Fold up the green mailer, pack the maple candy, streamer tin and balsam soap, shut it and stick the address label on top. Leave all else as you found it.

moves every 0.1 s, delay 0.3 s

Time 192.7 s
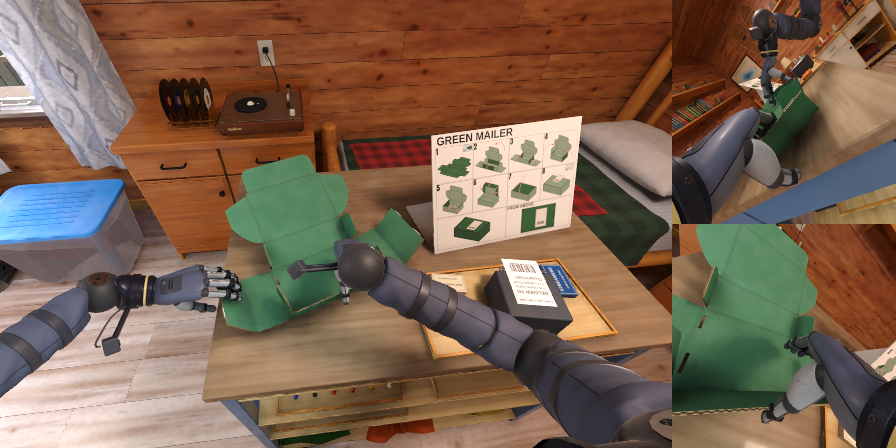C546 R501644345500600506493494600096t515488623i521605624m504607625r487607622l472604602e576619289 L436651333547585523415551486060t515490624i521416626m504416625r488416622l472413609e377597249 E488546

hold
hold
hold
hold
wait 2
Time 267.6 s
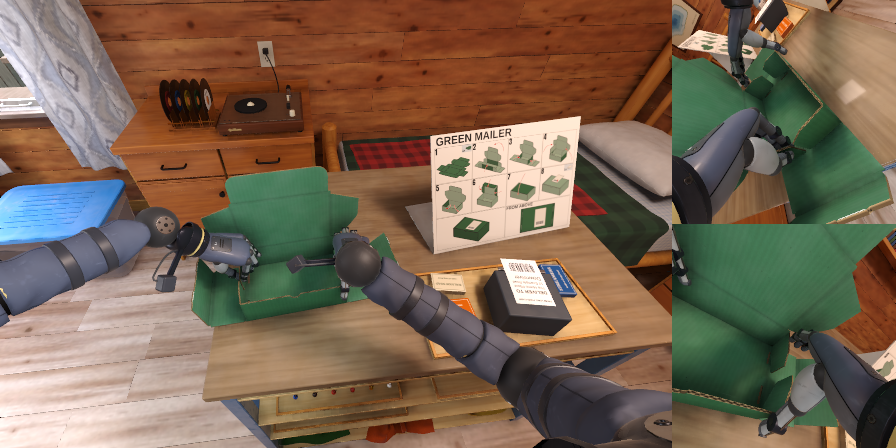C546 R501644351499599510495490599096t515475616i519620615m504618618r488618615l473613596e570624285 L443647348498599514402501482000t515462624i522451625m504449625r488448621l472413610e383576275 E488546

R498503501
R498502500t501500500i503493505m500496503r500495503l499498501
R499499499503499500500t501506503i502495503m500498501r500494504l499497502
R500496498507499500500
R501494497510499501500t500507504i501494502m500498500r500496502l499499501
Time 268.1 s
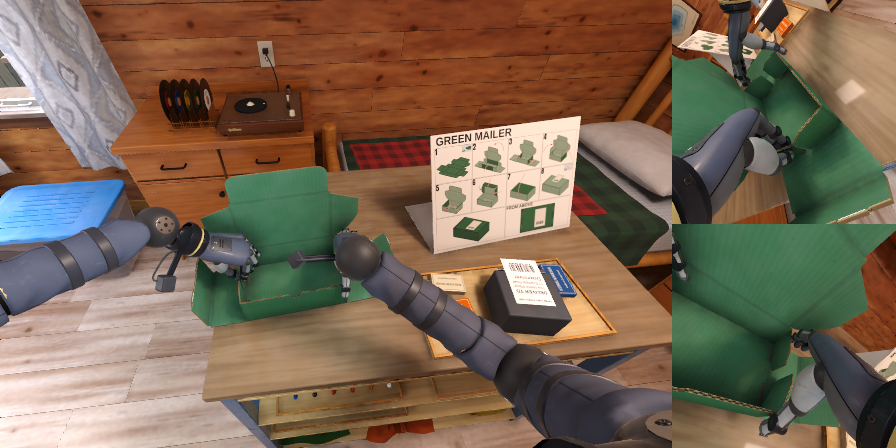C546 R501645351500600506495494600096t514476616i520619616m504618618r488618615l473613596e569624286 L443647347498599514402501482000t515462624i522451625m504449625r488448621l472413610e382576275 E488546

R501493497510499501500t500505503
R499496499506500500500
R495499501502502500500
R493501501500504500500t500505501i500498501m500498501r500498501l500499501 Lt505470486i497520491r501504498
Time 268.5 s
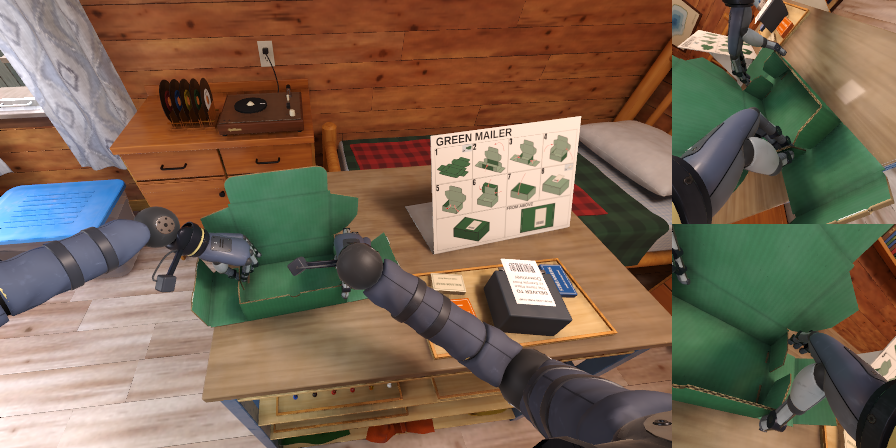C546 R501643350499599515495485599096t515481618i520614619m504615620r488612619l472607601e571624283 L443647347498599514402501482000t515462624i522451625m504449625r488448621l472413610e383576274 E488546

R494501501t501506502i500497502
Rt501507502i500497502m500498502
Rt501495499i500502500m500501501r500505498l500504497
Rt502493498 L500501501500500500500
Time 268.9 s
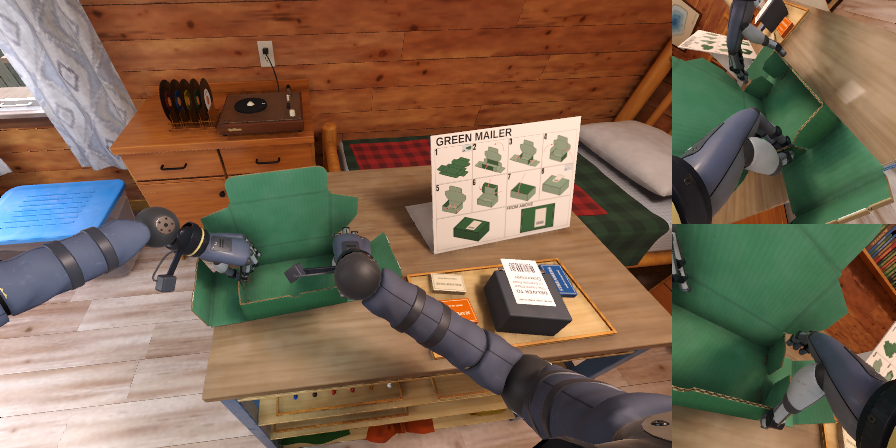C546 R500642350499598521498479598096t514483620i521612620m504613620r488610619l472607600e570625282 L443647347498599514402501482000t515462624i522450625m504449625r488448621l473413610e383576274 E488546

Rt502492497
Rr500501499
hold
hold
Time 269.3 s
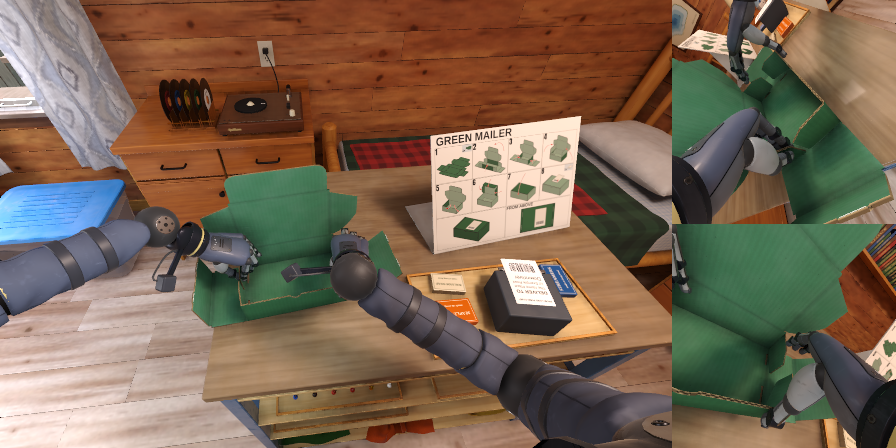C546 R499642350499598521498479598096t514482620i521612621m504613622r488613619l472609599e569626282 L443647347498599514402500482000t515462624i521451625m504449624r488448621l473413610e382576274 E487546

Rt501501500
L500503500
R499500499t500502501 L499506498
R498499498 L499509497499500501500
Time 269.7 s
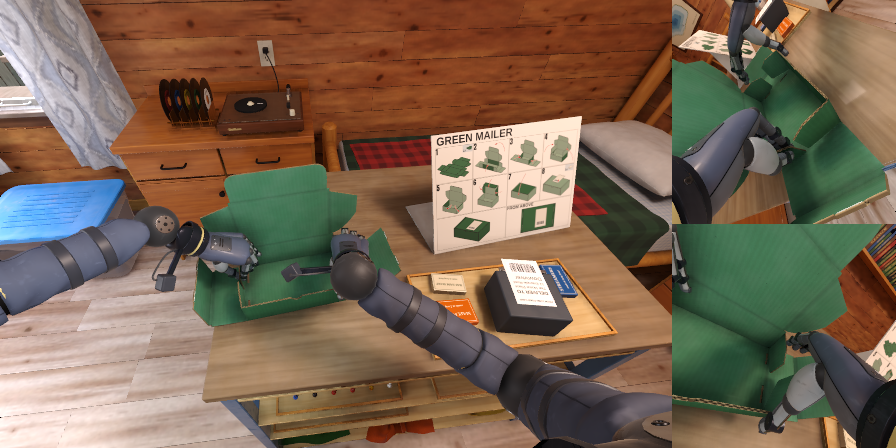C546 R500642350499598521498479598096t516478618i521612621m504613622r488614618l471611598e570626282 L443647347498599514402501482000t515462624i521451625m504449625r488448621l473413610e383576274 E488546

Rt499502501 L499509497
hold
hold
R500501501
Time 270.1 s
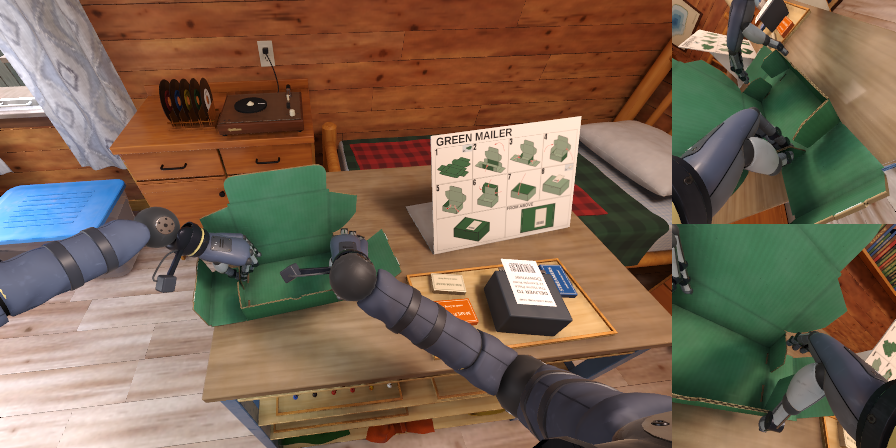C546 R499641349499598521498479598096t516480619i521612621m504613622r488614618l471611598e569626282 L443647347498599514402500482000t515462624i521451625m504449624r488448620l473413610e383576274 E488546

Lt507470485i498519491m501505498r500502499
R500500500
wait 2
R500501503
R500501505499499500500t500501500
R500501507
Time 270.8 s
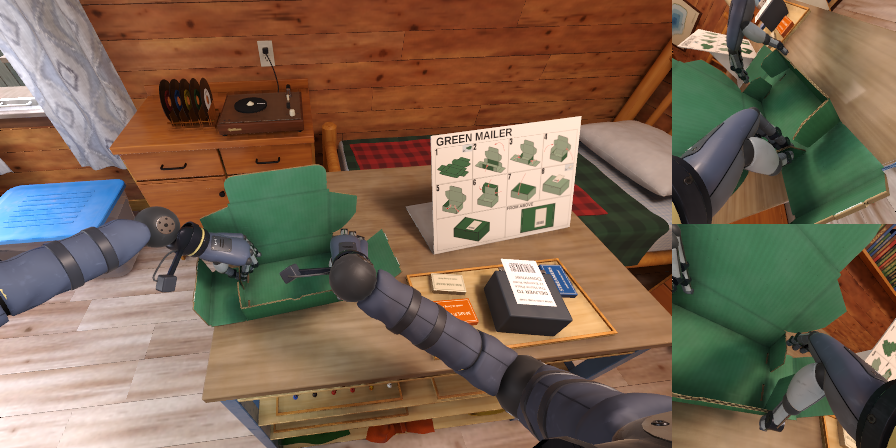C546 R499641349499598521498479598096t515481619i521612621m504613622r488614618l471611598e569626282 L443647347498599514402500482000t515462624i521451625m505449625r488448620l473413610e383576274 E488546

R499501507499498499500
R499501505498499499500t499501501
R499502503497500500500
R500504502495500500500
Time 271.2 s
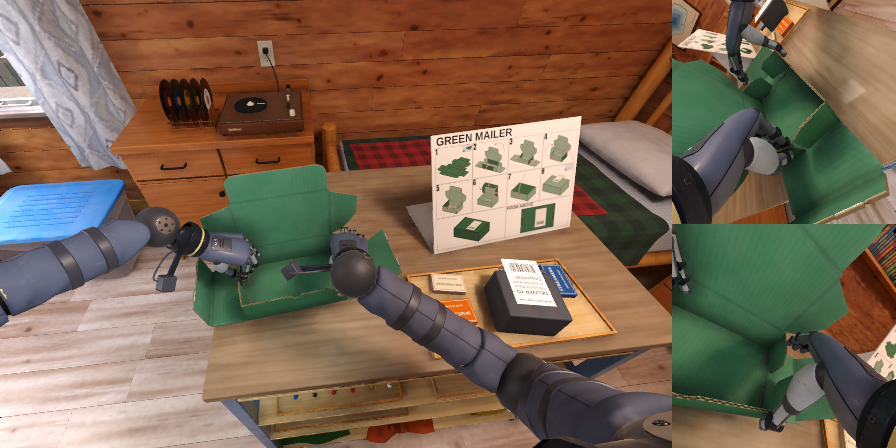C546 R499642350499598520498480598096t516481619i521612621m504613622r488614618l471611598e569625283 L443647347498599514402500482000t515462624i521451625m505449625r488448620l473413610e383576274 E488546

R500506502493500500500
R500506502492500500500
R499508502492500499500i501499500
R500509502493500499500i501497501
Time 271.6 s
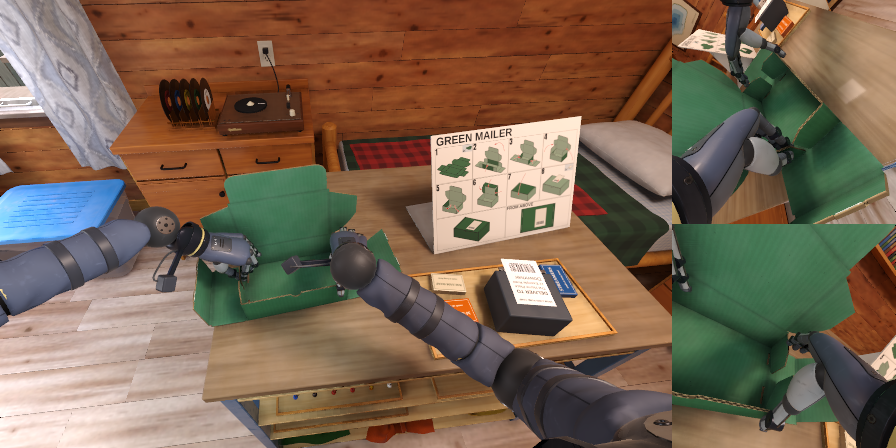C546 R499642351500599514496486599096t515480619i521613620m504613622r488614618l471611598e568625284 L443647347498599514402500482000t515462624i521451625m505449625r488448621l473413610e383576274 E488546

Ri501494502
Ri501493503
R500509501t501501500i501492504
Ri501491504 Lt506477490i498515493m500504498r500502499
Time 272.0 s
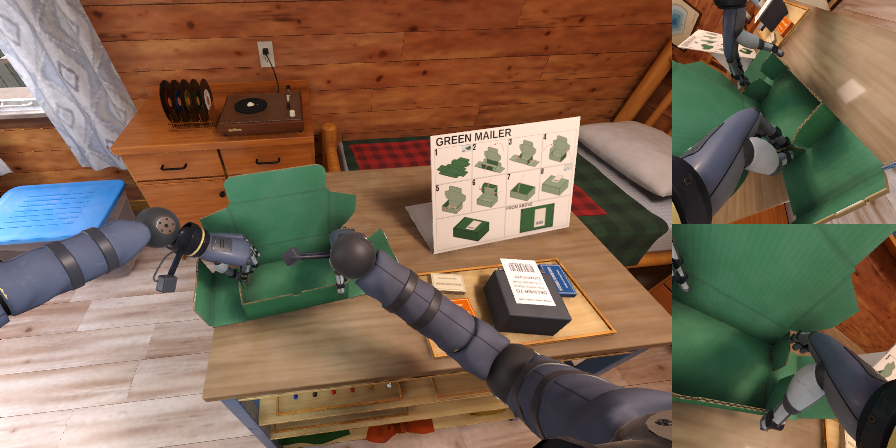C546 R499642352499600509496491600096t514481619i521618618m504613622r488614618l471611598e567624286 L443647348498599515402500482000t515462624i521450625m505449625r488448620l473413610e383576275 E488546

Ri501490504 L499506499t502492497i499505498m500501499r500501500l500499500
Ri501489505 L499504499t500501500i500499500m500499500r500499500
Ri501489505 L499502499t500502500i500498500m500498500r500498500l500498499
Ri501488505 L499499499499499500500t500503500i500497500m500497500r500496500l500497499
L501494501500495499500t501504500i500496500m500496500r500496500l500496499
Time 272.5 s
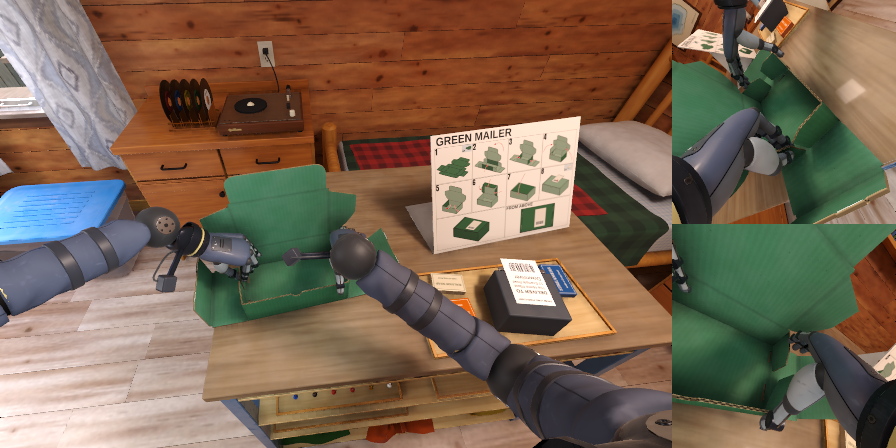C546 R499642352499600509496491599096t515481619i521617618m504613622r488614618l471611598e567624286 L443647347498599514402500482000t515463624i521449626m504448625r488448621l472412610e383576275 E488546

Ri501487505 L503488502500492499500t500512500i499486501m500488500r500491501l500489496
Ri501486505 L502479500500494498500t500519500i500479500m500480500r499481501
L500471496501498496500t500524501i500476500m500478501r499478501e488485491
Ri501485505 L493470490502500492500t500516500i500481499r500484500l501496498
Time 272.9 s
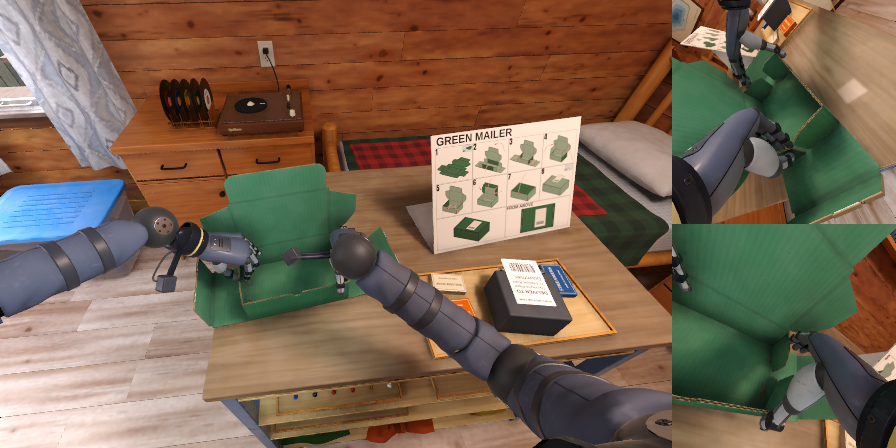C546 R499642352499600510497490599096t515481619i521616619m504613622r488614618l471611598e567624286 L443645347497599514403501478007t515467624i521445626m504444625r488443621l472408608e382575274 E488546

Rt501501500 L485475484503501488500t500507500m500489500
Ri501485505 L477484480503502486500r500493500l500494497
Ri501484506 L472491480503503486500r500495500
L470499483503502486500l499497498
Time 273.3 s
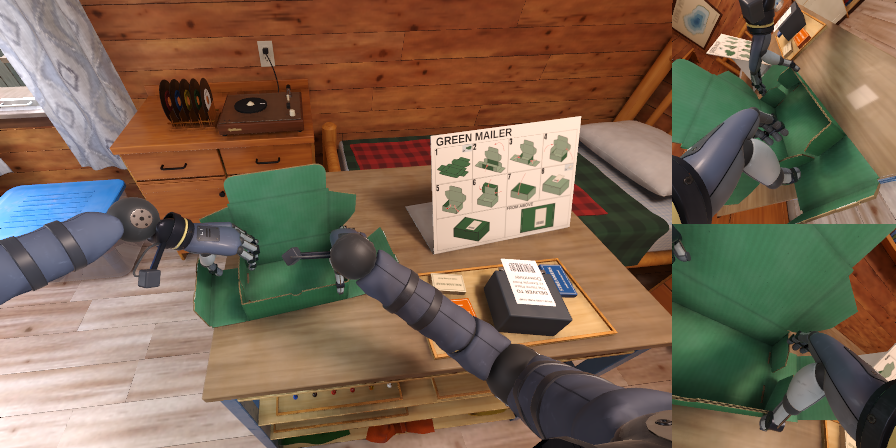C546 R499642352499600510497490599096t515481619i521615619m504613622r488614618l471611598e567624286 L442633343505599516404509475056t515490624i521418626m504421626r487421622l473401605e376570269 E488546

Ri501483506 L470504488503502486500
L474512492503502487500l499500500
Ri500483506 L480517495503502487500l499500500
Rt500500501i500482506 L488522498503502486500l500501501
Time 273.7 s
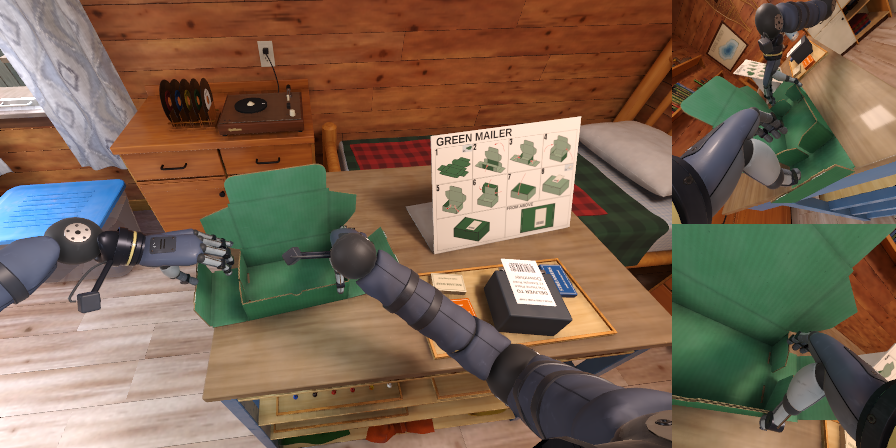C546 R499642352499600510497490599096t515481619i521615619m504613622r488614618l471611598e567624286 L432630335525594521407530478060t515491624i521416625m504416625r488415622l472397603e368574254 E488546

L494523500503502487500l500502501
Ri501482506 L498516501502501492500l500503501
Ll500504502
Ri501482505 L500501502l500504502
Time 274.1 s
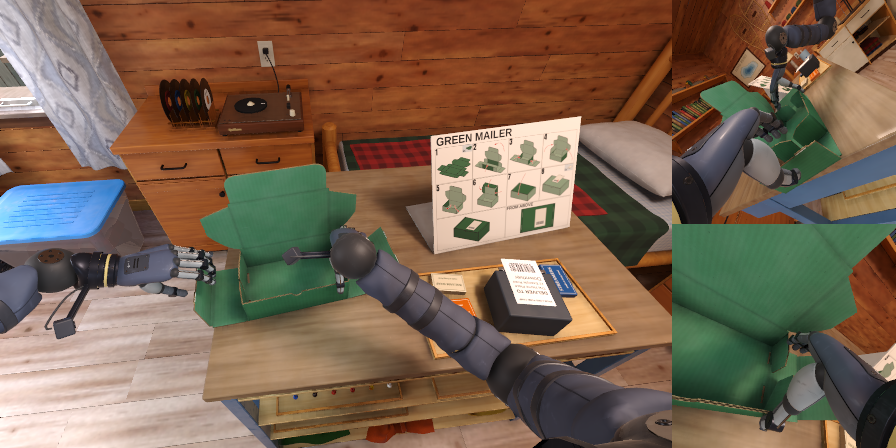C546 R499642352499600510497490599096t515480619i521614620m504613622r488614618l471611598e567624286 L425636333544586524414549483060t515491624i521416625m504416625r488415622l472400605e369583247 E488546

L500501501l500504502
Rt501503500 L500503501500500500500l500506502
Ri500482505 L503513502501501496500e508515502
L506524503502502491500l500505501e518531504
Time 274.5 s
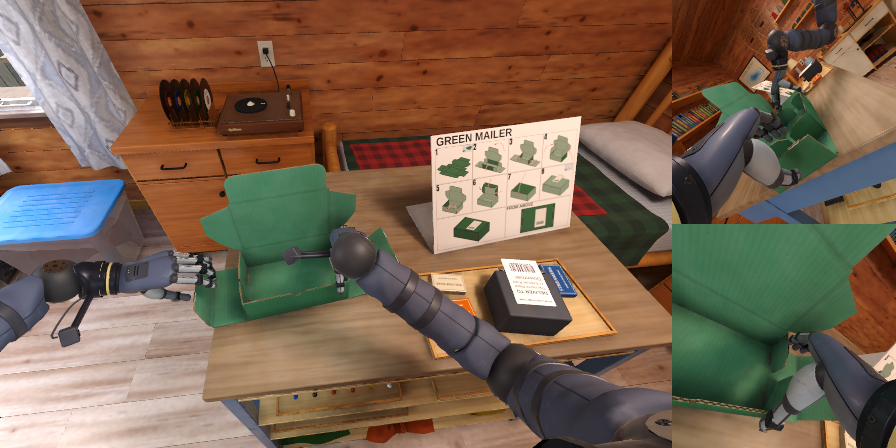C546 R499642352499600510497490599096t515479619i521614620m504613622r488614618l471611598e567624286 L425639333548584525417553484060t515491624i521416625m504416625r488415622l472405607e370587247 E488546

L508529502503502489500l500504501e523536504
Rt500501501i500481506 L507527503503501491500e523531505
L508521503501500494500e520524505
Rt500501501 L510515504500500497500e516518504
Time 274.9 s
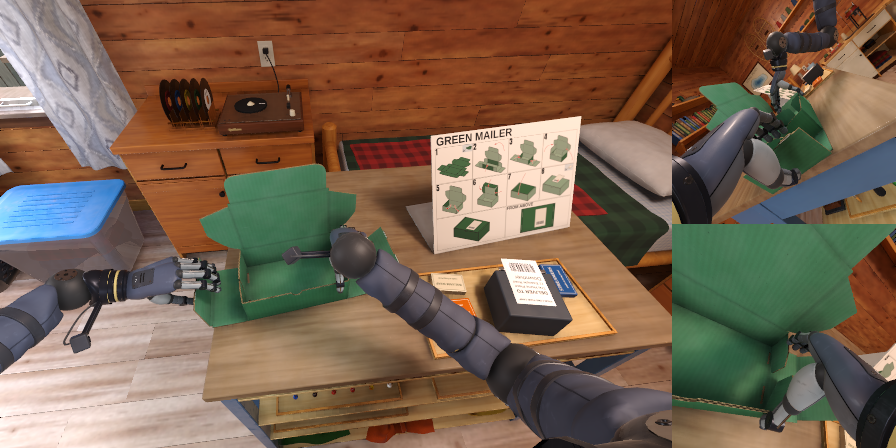C546 R499642352499599510497490599096t516482619i521614620m504613622r488614618l471611598e567624286 L427645333556579526421560487060t515491624i521416625m504416625r488415622l472412609e374593248 E488546

L511509504e511512502
L512503504e507508501
L508497503500500500500
Ri501481505 L505493502
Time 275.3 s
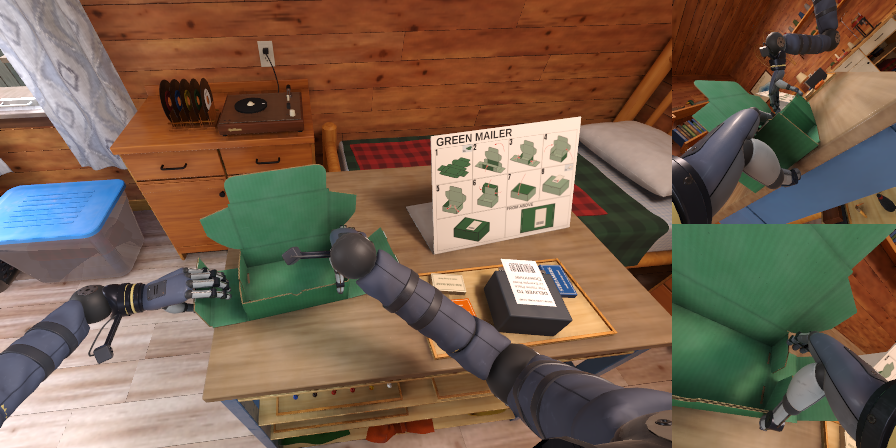C546 R499642352499599510497490599096t515481619i521613620m504613622r488614618l471611598e567624286 L431653334562574527426566489060t515491624i521416625m504416625r488415622l472414610e383604250 E488546

L503491502
L504491503
Ri500481505 L503494502t501499500
hold
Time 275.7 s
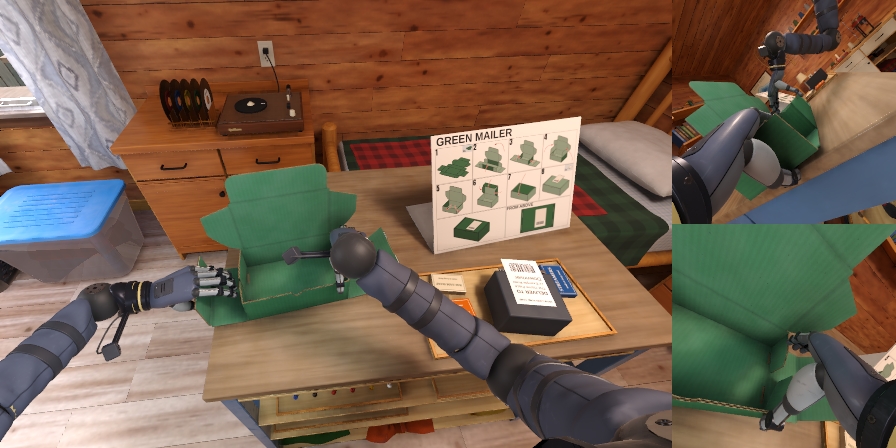C546 R499642352499600510497490599096t515481619i521613620m504613622r488614618l471611598e567624286 L433652335562574527426566489061t515491624i521416625m504416625r488415622l472414610e384606249 E488546

hold
Lt500498500
Lt500497500
hold
Ri499481506 L501500501
hold
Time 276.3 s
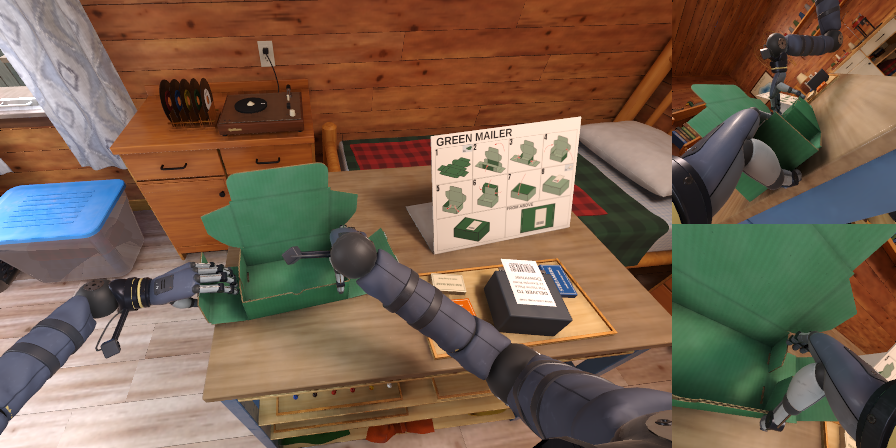C546 R499642352499599510497490599096t514481619i522613620m504613622r488614618l471611598e567624286 L434649335562574528426566489061t515492624i521416625m504416625r488415622l472414610e383605249 E488546

Rt502502501 L500500501t500497501
Rt502502500
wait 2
L504495502t501508500i500490500m500491500r500490500l500492498
Ri500480505 L508489503t501519499i500482500m500482500r500486500l500485495
Rt502500500 L511487504500500502500t501524497i500481499m500481500r500483500l500484493
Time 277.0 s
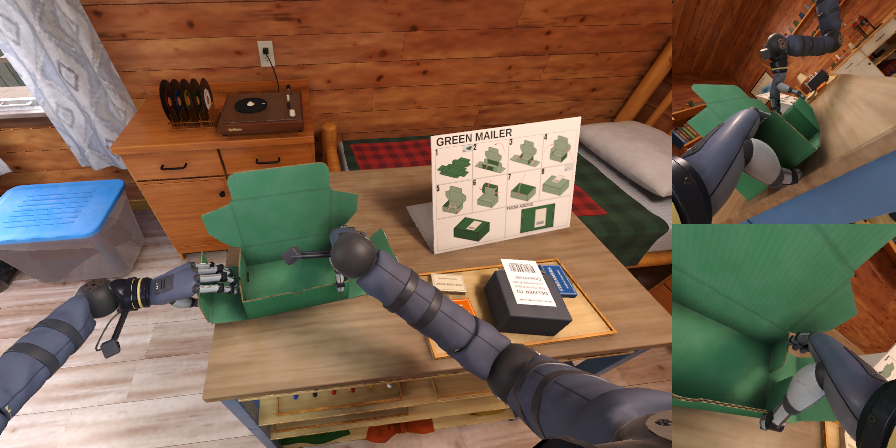C546 R499642352499599510496490599096t515482619i521613620m504613622r488614618l471611598e567624286 L435649335562574528426566489060t515491625i521416625m504416625r488415622l472414610e383605249 E488546

L512488504499499503500t501519495i500488498m500487500l500492496
Rt502500501 L508493503499499502500t500510496r500493500l500495497
Rt502500501 Lr500496500
Lt499499500
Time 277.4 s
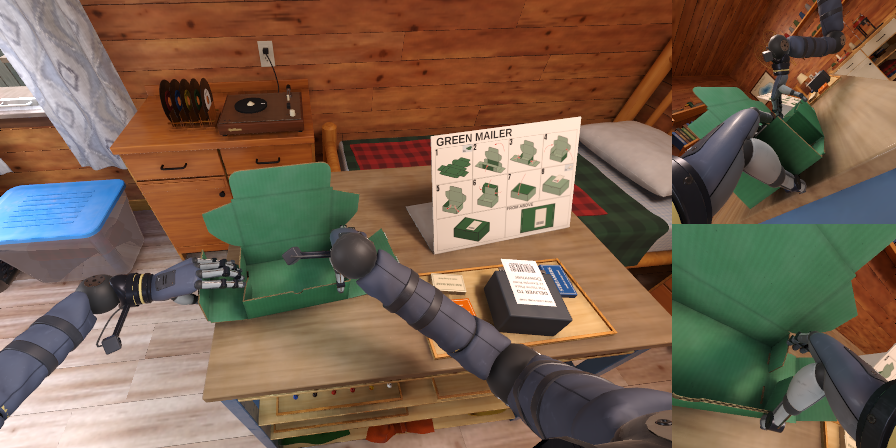C546 R499642352499599510496490599096t515482619i521613620m504613622r488614618l471611598e567624286 L437645335561574528425566489096t516510624i521398625m504399626r488401622l472401605e382604249 E488546

Lt501496501
Lt501494502
Ri501480506 Lt501493502
Rt501502501 Lt499492502
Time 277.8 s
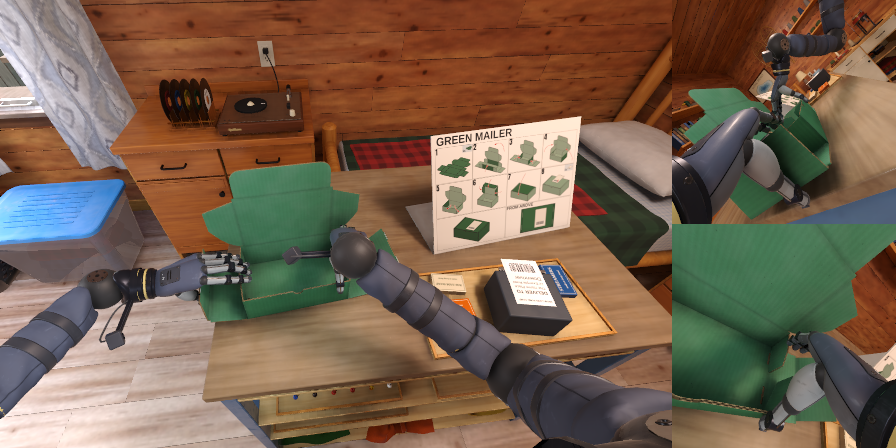C546 R499642352499599510497490599096t516480619i520613620m504613622r488614618l471611598e567624286 L439643336559576527424564488096t516521619i521394624m504394626r487393622l472396602e381603248 E488546

Lt498492502
Rt500502501 Lt498492502
Lt499494502
Rt500503501 Lt500496501
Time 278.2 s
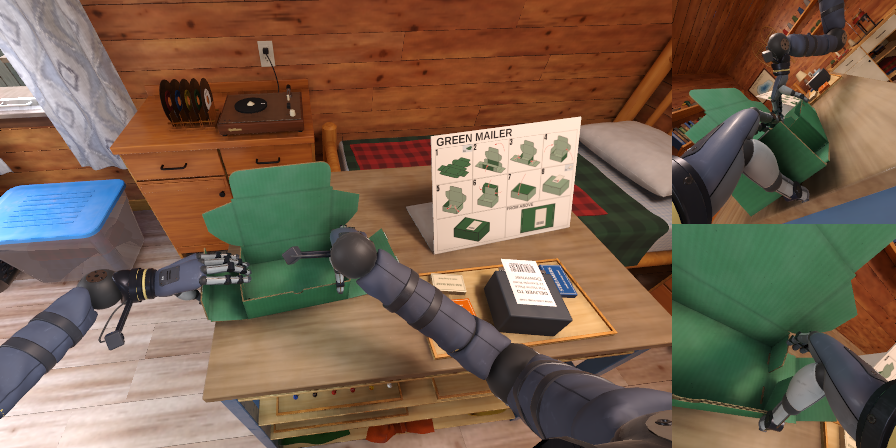C546 R499642353499599510497490599096t516480619i521613620m504613622r488614618l471611598e567624286 L439643336559576528424564488096t517515621i521394624m504394626r487393622l472396602e381603248 E488546

Ri501480505 Lt503498501
Lt502498500
hold
Ri500480505
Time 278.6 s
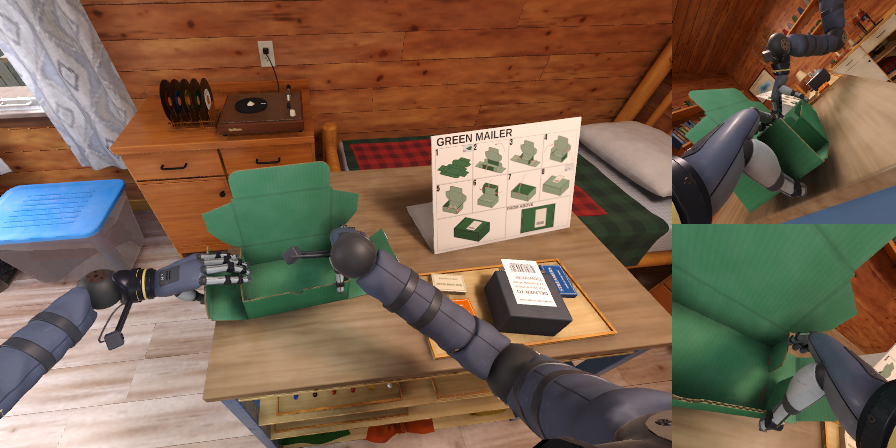C546 R499642353499599510497490599096t515480619i521613620m504613622r488614618l471611598e567624286 L439643336559576528424564488096t516510623i521394624m504394626r487393622l472396602e381603248 E488546

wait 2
Ri500479506 Lt500498501
hold
Rt501503501
Lt499497501
hold
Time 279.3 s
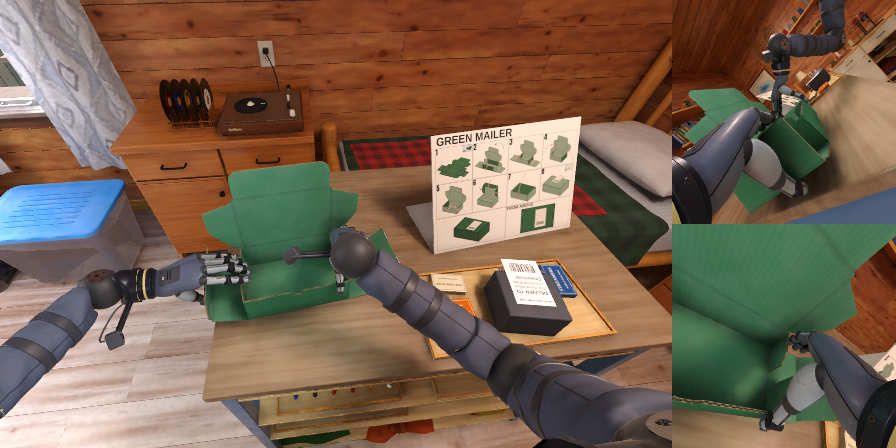C546 R499642352499599510497490599096t515480619i522613620m504613622r488614618l471611598e567624286 L439643336560575528424564488096t517510623i521394624m504394626r487393622l472396602e381603248 E488546

Ri499479506
hold
hold
Lt499497500
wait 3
Rt502502500 L504498501
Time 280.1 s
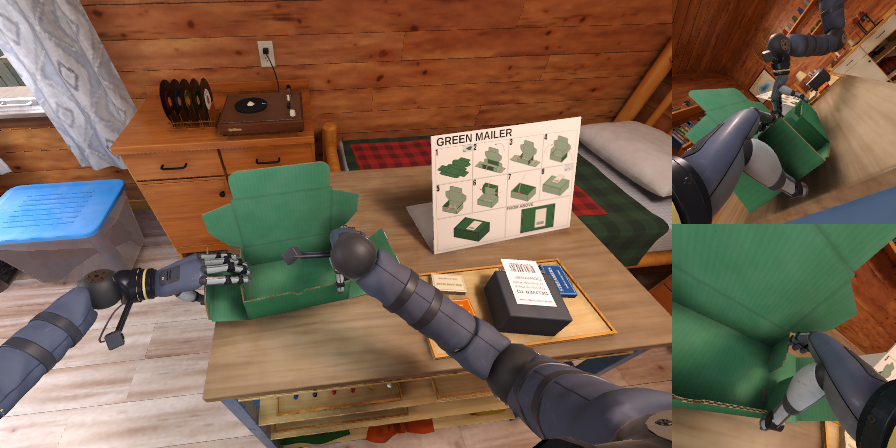C546 R499642352499599510497490599096t515481619i521613620m504613622r488614618l471611598e567624286 L439643336559576528424564488096t517510623i521394624m504394626r487393622l472396602e381603248 E488546

L506495501t499498501
Ri501478506 L507493501t499498501
L508493502t499497501
L508493503
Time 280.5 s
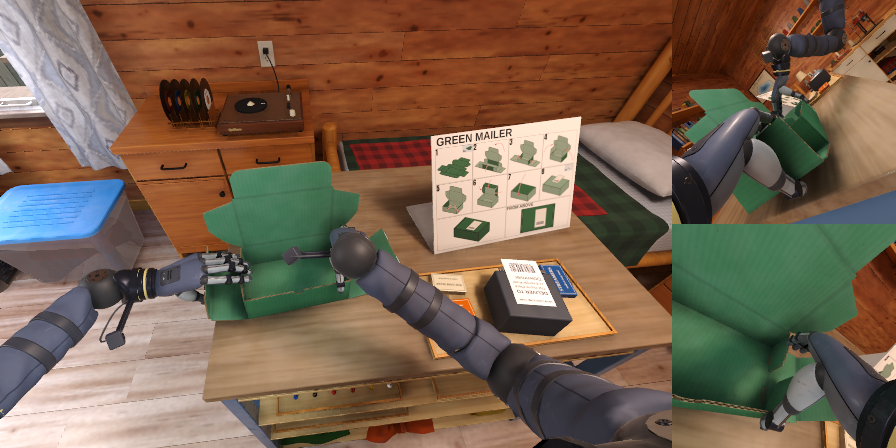C546 R499642352499599510497490599096t515481619i520613620m504613622r488614618l471611598e567624286 L440642336559576528424564488096t516509622i521394624m504394626r487393622l472396602e381603248 E488546

Rt503501501 L508494504e498496503
hold
L503500502
Ri500480505
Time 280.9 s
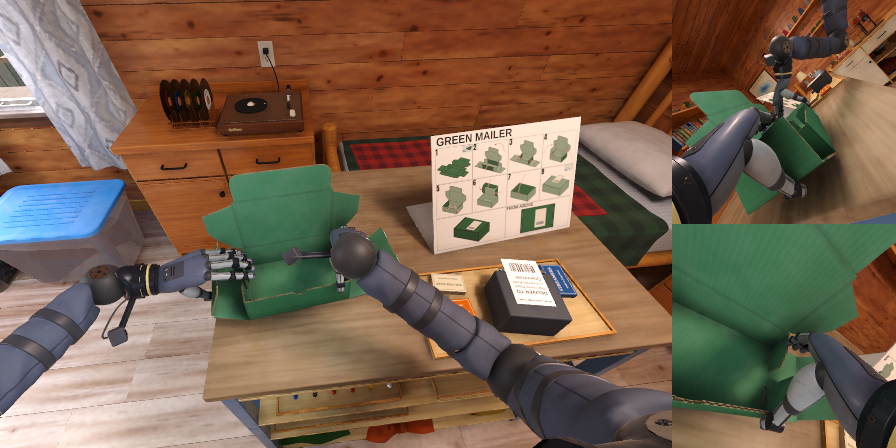C546 R499642352499599510496490599096t515482619i521612621m504613622r488614618l471611598e567624286 L442639336559576527424564488096t515510622i521394624m504394626r487393622l472396602e381603248 E488546

hold
Ri500481505
hold
Rt502501501
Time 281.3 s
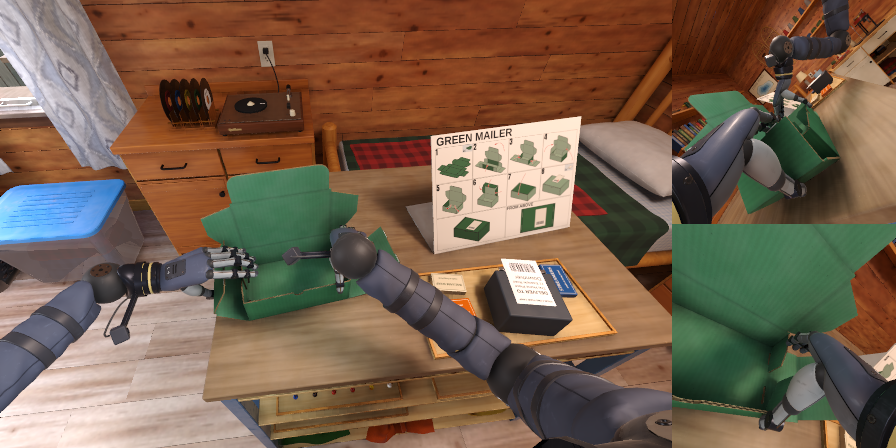C546 R499642352499599510496490599096t516481619i522612621m504613622r488614618l471611598e567624286 L443639336559576528424564488096t515509623i521394624m504394626r487393622l472396602e380602249 E488546

Ri499481505 L502499502
Ri499482505 L507495502
Rt501502501 L511492503500499500500
L512491504500499498500
L511491504501500495500
Ri500483505 L511491504502501494500t501497501
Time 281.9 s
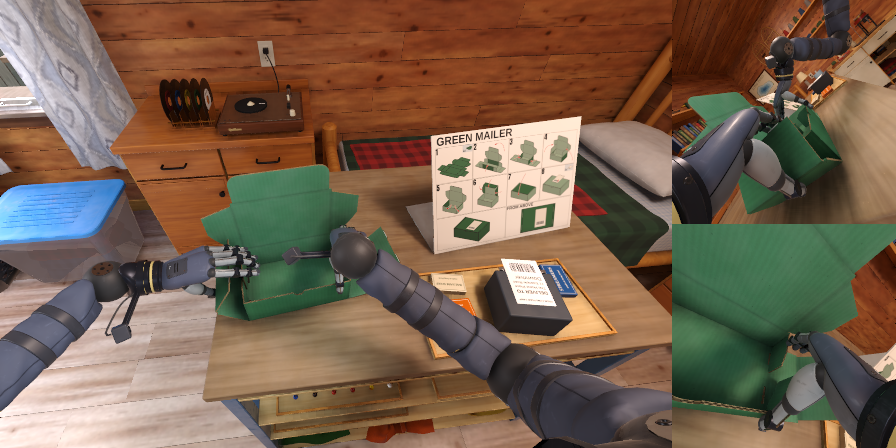C546 R499642352499599510496490599096t516480619i521612621m504613622r488614618l471611598e567624286 L445637336559576528424564488096t515509623i521394624m504394626r487393622l472396602e380602249 E488546

Rt501503501 L511493504502501492500t502497501
L510494504502502490500
L508496503502502491500
Rt501503501i500483505 L506498503t501496501
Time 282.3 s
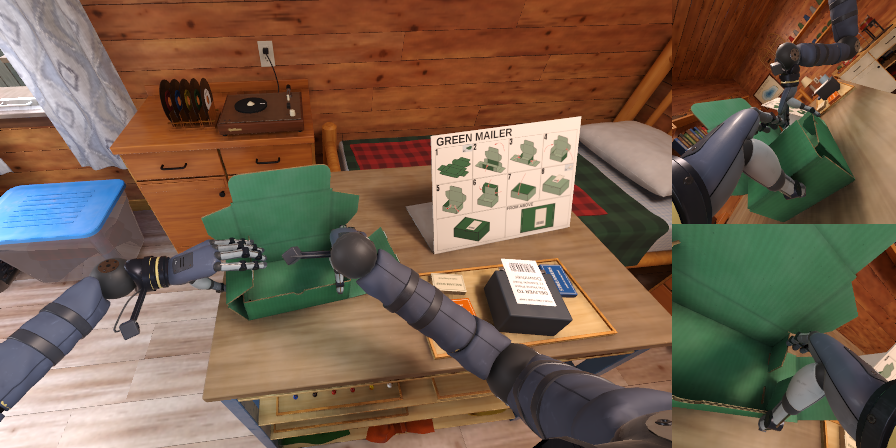C546 R499642352499599510496490599096t516480619i521612621m504613622r488614618l471611598e567624286 L450633337564571529428569490096t515510622i521394624m504394626r487393622l472396602e381603250 E488546

hold
L503501502500500499500
Ri501483505
hold
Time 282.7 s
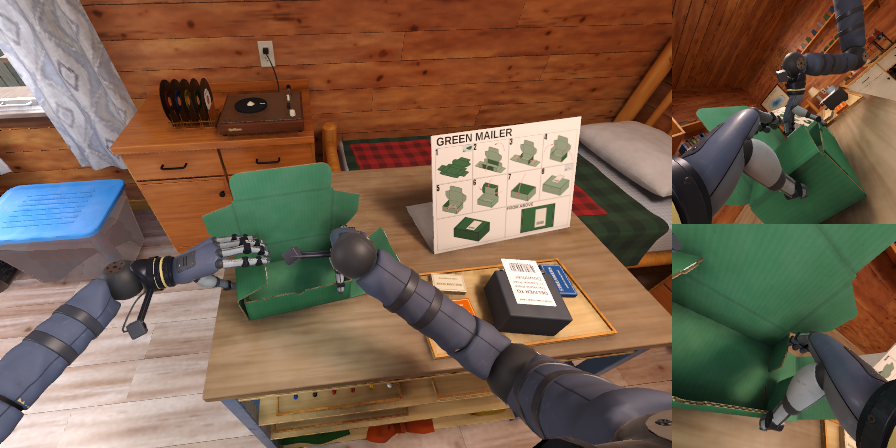C546 R499642352499599510496490599096t515481619i520612621m504613622r488614618l471611598e567624286 L452631338571564529435575492096t516511622i521394624m504394626r487393622l472396602e385606251 E488546

Lt499496501
Ri501484505
Rt502502501
Lt499495501
Ri501484504
Rt503502500
hold
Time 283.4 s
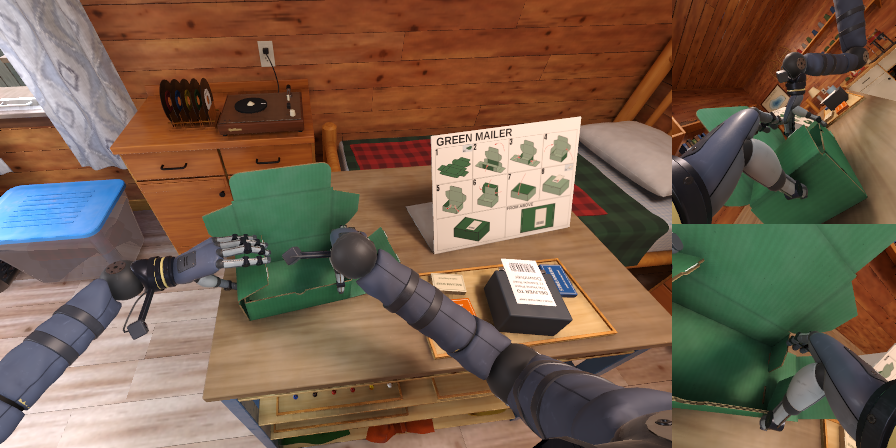C546 R499642352499599510496490599096t515481619i521612620m504613622r488614618l471611598e567624286 L453631338571564529435576492096t516512622i521394624m504394626r487393622l472396602e385606251 E488546

hold
Rt502501501
hold
Rt502500500i501484505
Rt502501500
Lt498496500
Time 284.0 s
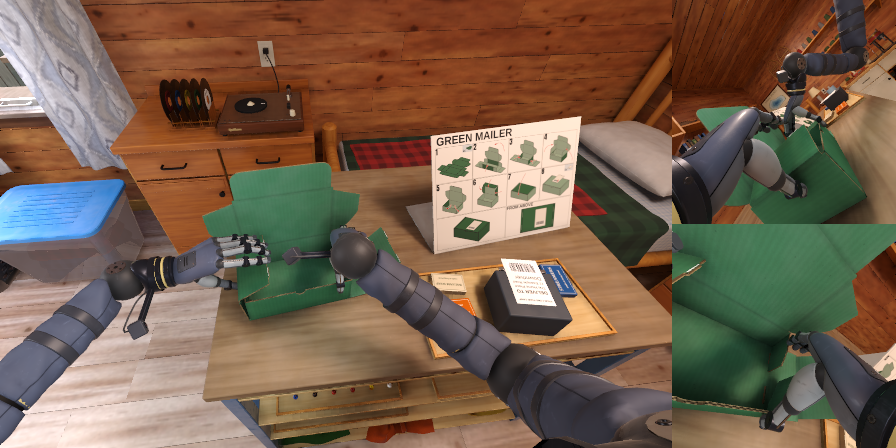C546 R499642352499599510496490599096t516481619i521613620m504613622r488614618l471611598e567624286 L453631338571564529435576492096t516511623i521394624m504394626r487393622l472396602e385606251 E488546

hold
Ri501484506
Rt502500501 Lt499497501
hold
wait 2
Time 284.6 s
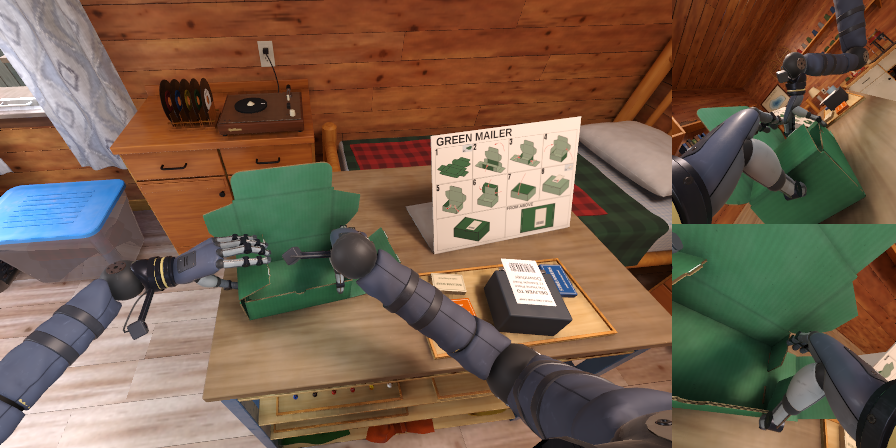C546 R499642352499600510497490599096t516481619i521613620m504613622r488614618l471611598e567624286 L453631338571564529435576492096t515509622i521394624m504394626r487393622l472396602e385606251 E488546

Rt500502501
Ri501484504
hold
Lt500500501l500501501
Rt500503500 Lr500503500
Lt500500501i501500500r500523500l501510505
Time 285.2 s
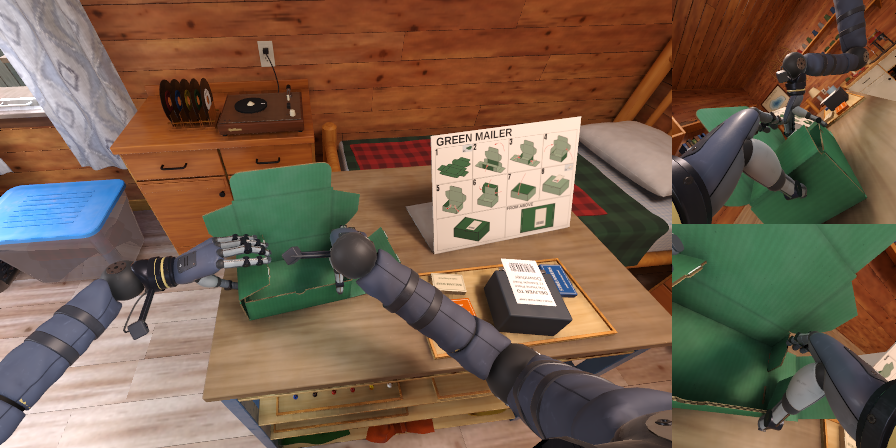C546 R499642352499600510497490599096t517480619i521612620m504613622r488614618l471611598e567624286 L453631338571564529435576492096t515511622i521394624m504394626r487393622l472396602e385606251 E488546

Rt499503501 Li502500501m501500500r501553485l504539505
Rt499502501 Li502500500m502500499r502560455l507561483
Lr502538447l505550458
Lm501500500l502523456
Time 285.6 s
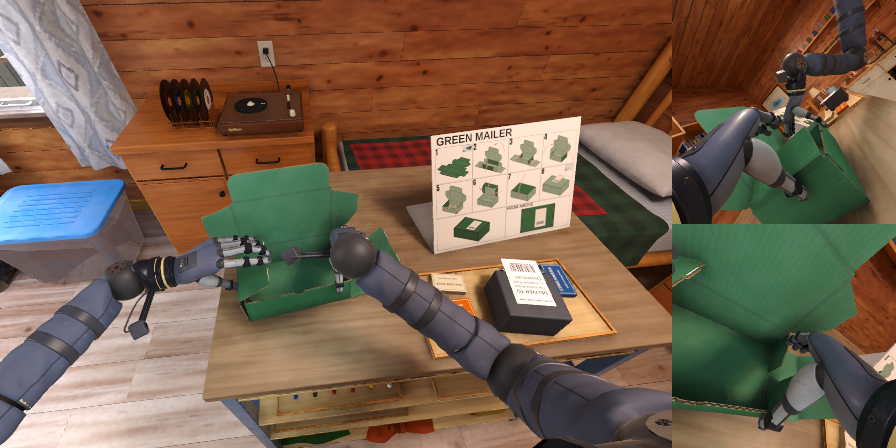C546 R499642352499599510497490599096t517481619i522613620m504613622r488614618l471611598e567624286 L453631338571564529435576492096t516515622i522394624m504394626r488410623l473403606e385606251 E488546

Lt499497501l500502474
Rt499502501i500485505 Lr500499497l500499491
Li501505501m500505500r500500498l501499497
Lt499498501i501505501
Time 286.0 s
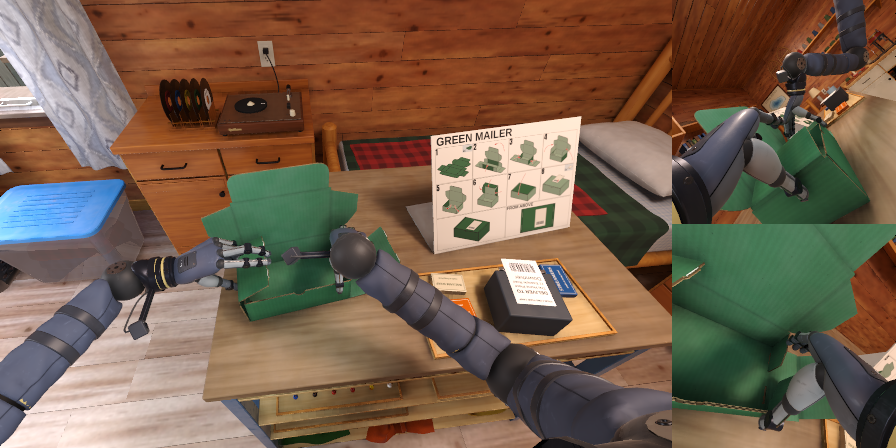C546 R499642352499599510497490599096t516481619i522613620m504613622r488614618l471611598e567624286 L453631338571564529435576492096t516514622i523396625m506394625r490460570l478462569e385606251 E488546

L500502502i500503500m500505500
Rt499502500 Li500498499m500505500
L500503502500499501500i500496498m500505500
Lm500505500
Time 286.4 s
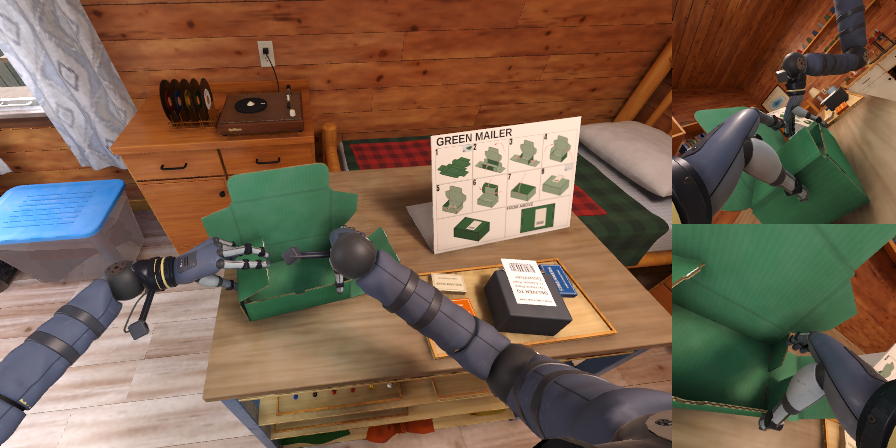C546 R499642352499600510497490599096t516481619i521613620m504613622r488614618l471611598e567624286 L453631338571564529435576492096t516515622i524404627m506398625r490460566l479461560e385606251 E488546

Rt499501500 Li500491498m500505500
L500502502m500505500
L500503502m500505500
Rt499500500 Lm500505500
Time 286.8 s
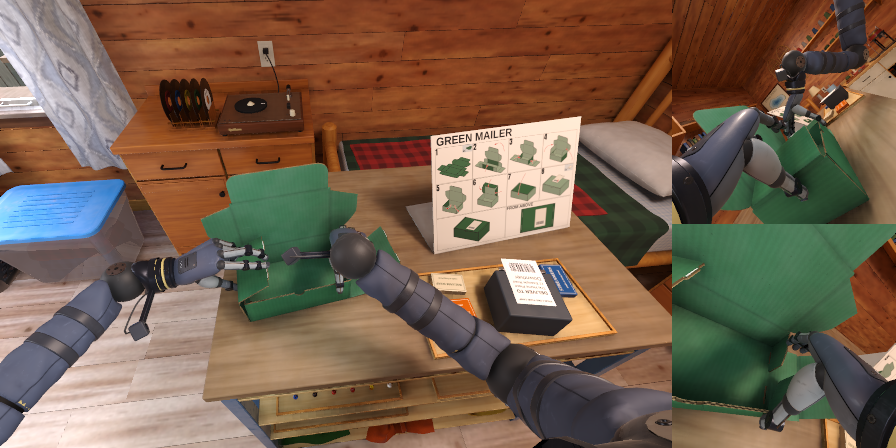C546 R499642352499599510497490599096t516482619i521613620m504613622r488614618l471611598e567624286 L453631338570564530435575492095t516514622i523405627m506404625r490460566l479461560e385607250 E488546

L500502502499500501500m500505500
L500502501m500505500
L499502501m500505500
Lm500505500
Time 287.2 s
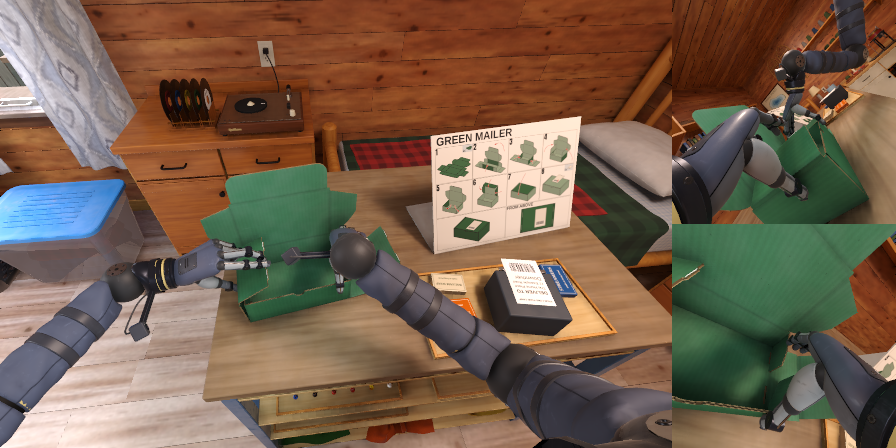C546 R499642352499599510497490599096t515481619i521613620m504613622r488614618l471611598e567624286 L453632338570564530435575492094t516514622i523398626m506411625r490460566l479461560e385607250 E488546

Ri499485504 L499502502m500505500
Rt500500501 L500503502m500505500
L500503502500500501500m500505500
L500502501m500505500
